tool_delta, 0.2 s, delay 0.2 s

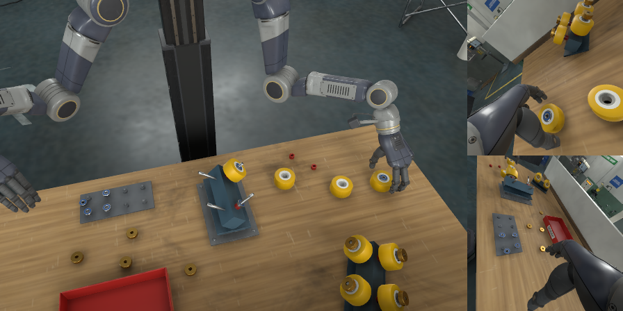R -515 716 506, 0 100 0, 86 0 -51, 96, tips 15 -12 123, 21 106 124, 4 106 125, -13 107 122, -28 104 102. L 422 831 630, 1 100 -3, -42 3 91, 80, tips 15 1 124, 24 -94 125, 6 -94 125, -10 -40 66, -21 -39 60. Base. Camera 870, 0 76 65, 100 0 0

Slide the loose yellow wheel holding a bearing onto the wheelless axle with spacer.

R500500500 L500501516t500500500i500501500m500500500r500500499l500500500 B500500500
